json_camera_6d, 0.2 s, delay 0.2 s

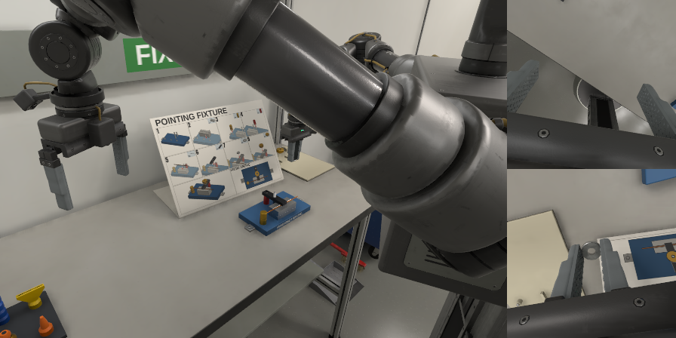R 139 -42 1125, -5 89 46, -73 28 -62, 20. L -258 23 530, -4 89 45, 37 -41 83, 110. Base. Camera 575, 4 -89 -46
{"right": {"position": [0.139, -0.042, 1.125], "rotation": [0.680, 0.367, -0.634, -0.731, 0.283, -0.621], "gripper": 0.020}, "left": {"position": [-0.258, 0.023, 0.530], "rotation": [-0.926, -0.204, 0.317, 0.375, -0.409, 0.832], "gripper": 0.110}, "base": [0.000, 0.000, 0.000]}

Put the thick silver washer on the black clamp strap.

{"right": {"position": [0.101, -0.010, 1.026], "rotation": [0.688, 0.353, -0.634, -0.725, 0.287, -0.626], "gripper": 0.000}, "left": {"position": [-0.258, 0.024, 0.530], "rotation": [-0.926, -0.204, 0.317, 0.375, -0.409, 0.832], "gripper": 0.110}, "base": [0.000, 0.000, 0.000]}
